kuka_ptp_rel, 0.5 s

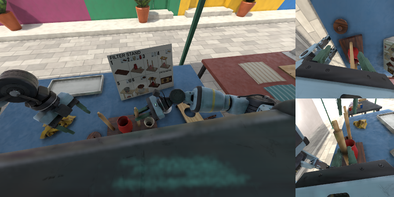R joints 64 44 -79 114 119 -34 110, 328 7 153, -17 93 -32, 98 18 0, 18. L joints 110 68 -101 130 -79 76 119, 325 248 201, -13 -24 -96, 87 -50 1, 85. Torso joints 486. Base. Camera 124 -12 597, 56 -9 -83, -16 -99 0

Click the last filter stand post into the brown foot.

R: PTP_REL {A1 0.99, A2 0.58, A3 0.00, A4 1.33, A5 -0.38, A6 0.17, A7 1.61}
R: GRIP(0.0)
L: PTP_REL {A1 0.08, A2 0.07, A3 0.02, A4 0.25, A5 -0.04, A6 0.01, A7 0.19}
